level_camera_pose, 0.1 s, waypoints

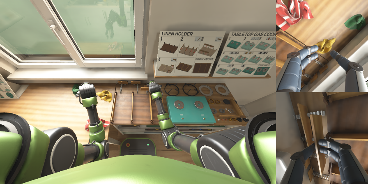R 131 787 525, 0 96 29, -1 29 -96, 0, tips 0 -15 148, 12 0 139, -12 0 139. L -363 636 373, -17 97 20, -61 -26 75, 32, tips 0 31 146, 12 -18 147, -12 -18 146. Base. Head 0 58. Camera 1678, 0 85 53, 100 0 0
R533697381500596529499529404000t500500500i500500500m500500500 L409659343483597520439474575032t500500500i500500500m500500500 B500500500 E500500

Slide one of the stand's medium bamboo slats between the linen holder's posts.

R523697379500596528499528404000t500528486i500483488m500483488 L409659343484597520439474575032t500501500i500499500 E501500
